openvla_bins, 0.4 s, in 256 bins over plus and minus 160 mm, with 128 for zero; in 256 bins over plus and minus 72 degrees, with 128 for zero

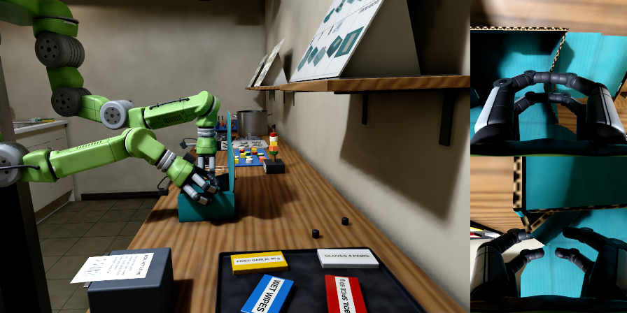R -53 105 870, 80 56 20, -7 -24 97, 36, tips 18 -24 131, 18 28 131, -18 17 131, -18 -15 131. L -95 79 1072, 0 98 21, -5 -21 98, 0, tips 18 7 128, 18 -3 128, -18 -6 128, -18 5 128. Base. Camera 361, -3 -98 -21

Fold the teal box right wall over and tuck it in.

128 128 128 127 128 128 71 128 128 128 128 128 128 128 123 128 128 133 128 128 128 128 128 128 128 0 128 128 128 128 128 128 128 128 128 128 128 128 128 128 128
